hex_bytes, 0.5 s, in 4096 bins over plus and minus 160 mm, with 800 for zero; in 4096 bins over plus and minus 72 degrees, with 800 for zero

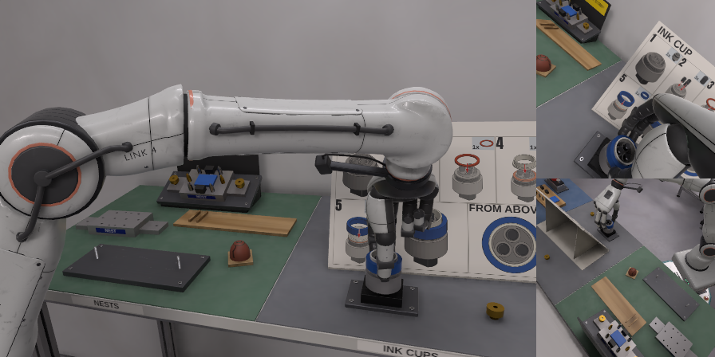R 174 388 672, -1 100 -1, 19 1 98, 52, tips 22 30 176, 34 103 178, 9 103 178, -14 57 89, -30 57 80. Camera 1350, -2 33 94, 100 6 0

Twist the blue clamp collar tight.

80580B7FC7FC802BBFBA97EF7AD8177FB8197FF80781E80D8048147AD7F28167C2
